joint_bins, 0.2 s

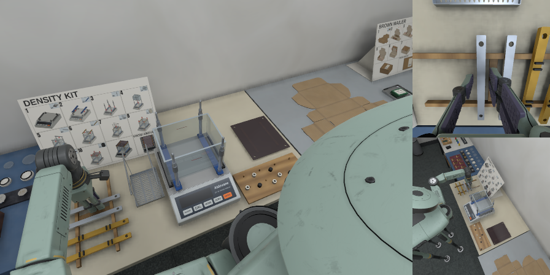R joints -81 101 89 100 79 89 85, 667 261 852, 0 0 -100, -97 24 0, 30. Torso joints 605. Base. Camera 207 156 1542, 51 -40 -76, -60 -80 1

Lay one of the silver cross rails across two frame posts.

128 128 128 128 128 128 128 0 128 128 128 128
